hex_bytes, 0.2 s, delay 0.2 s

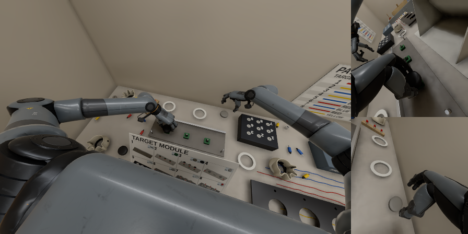R 340 587 461, 0 100 0, -56 0 83, 70, tips 16 3 124, 27 90 124, 6 90 125, -13 40 67. L -49 628 329, 0 100 0, -96 0 27, 45, tips 17 -13 124, 26 -76 124, 6 -74 124, -13 -42 57. Base. Head 17 57. Camera 690, 0 84 54, 100 0 0

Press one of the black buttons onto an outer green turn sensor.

8008008008008008004538008008008008008008008008008008008007FE80180D800800800AE2800800800800800800800800800800800800800800800800800
